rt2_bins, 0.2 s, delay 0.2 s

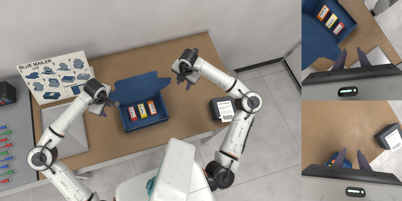R 498 -278 177, 0 -8 -100, -84 -55 5, 44. L 485 129 191, 2 1 -100, -80 60 -1, 44. Base. Camera 97 40 1181, 35 -12 -93, -31 -95 1

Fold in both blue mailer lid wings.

0 143 134 134 119 125 89 167 152 130 131 145 128 169 168 128 128 128
